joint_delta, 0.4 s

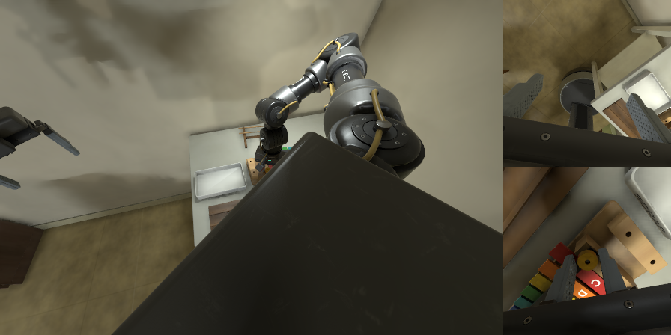R joints 82 66 -118 135 -65 -27 -140, 294 -386 80, 1 0 -100, 92 40 0, 31. L joints 116 6 -109 72 -84 30 153, 590 102 373, 0 0 -100, 0 -100 0, 110. Torso joints 790. Base. Head -49 57. Camera 96 -53 692, 36 -41 -84, -75 -66 0

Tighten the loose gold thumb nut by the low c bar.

R499496499494500502267500 L498501500502501498502500 T502 B500500500 E501500
